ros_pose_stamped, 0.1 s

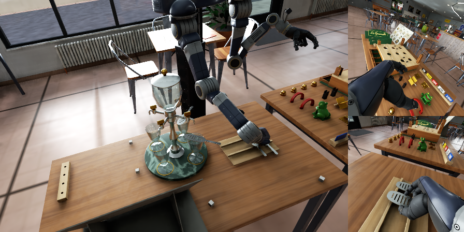R 495 -185 33, -42 17 -89, 36 93 1, 18, tips 15 24 124, 15 69 125, 6 45 62, -10 42 56, -22 42 51. L 431 325 313, 67 -46 -58, -57 -82 0, 85, tips 15 4 124, 24 -96 126, 7 -96 125, -10 -40 66, -21 -39 59. Base. Camera 863 -878 765, -65 46 -61, 63 77 -10
right_pose: {position: {x: 0.4951, y: -0.1845, z: 0.0333}, orientation: {x: -0.177, y: -0.957, z: -0.045, w: 0.227}}
right_gripper: {position: 0.0183}
right_thumb: {thumb_x: 0.0150, thumb_y: 0.0240, thumb_z: 0.1243}
right_index: {index_x: 0.0145, index_y: 0.0694, index_z: 0.1252}
right_middle: {middle_x: 0.0064, middle_y: 0.0452, middle_z: 0.0624}
right_ring: {ring_x: -0.0104, ring_y: 0.0424, ring_z: 0.0561}
right_little: {little_x: -0.0218, little_y: 0.0419, little_z: 0.0507}
left_pose: {position: {x: 0.4313, y: 0.3247, z: 0.3131}, orientation: {x: 0.847, y: -0.267, z: 0.440, w: 0.136}}
left_gripper: {position: 0.0848}
left_thumb: {thumb_x: 0.0152, thumb_y: 0.0035, thumb_z: 0.1243}
left_index: {index_x: 0.0239, index_y: -0.0963, index_z: 0.1256}
left_middle: {middle_x: 0.0066, middle_y: -0.0963, middle_z: 0.1250}
left_ring: {ring_x: -0.0097, ring_y: -0.0399, ring_z: 0.0662}
left_little: {little_x: -0.0212, little_y: -0.0388, little_z: 0.0592}
base: {forward: 0.0000, left: 0.0000, turn_left: 0.000}

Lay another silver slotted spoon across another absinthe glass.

right_pose: {position: {x: 0.4977, y: -0.1777, z: 0.0452}, orientation: {x: -0.201, y: -0.952, z: -0.050, w: 0.227}}
right_gripper: {position: 0.0027}
right_thumb: {thumb_x: 0.0162, thumb_y: 0.0389, thumb_z: 0.1207}
right_index: {index_x: 0.0167, index_y: 0.0547, index_z: 0.1215}
right_middle: {middle_x: 0.0064, middle_y: 0.0444, middle_z: 0.0629}
right_ring: {ring_x: -0.0102, ring_y: 0.0423, ring_z: 0.0563}
right_little: {little_x: -0.0213, little_y: 0.0419, little_z: 0.0505}
left_pose: {position: {x: 0.4310, y: 0.3249, z: 0.3130}, orientation: {x: 0.847, y: -0.267, z: 0.440, w: 0.136}}
left_gripper: {position: 0.0844}
left_thumb: {thumb_x: 0.0151, thumb_y: 0.0029, thumb_z: 0.1243}
left_index: {index_x: 0.0238, index_y: -0.0965, index_z: 0.1256}
left_middle: {middle_x: 0.0065, middle_y: -0.0962, middle_z: 0.1252}
left_little: {little_x: -0.0210, little_y: -0.0389, little_z: 0.0585}
base: {forward: 0.0000, left: 0.0002, turn_left: 0.000}
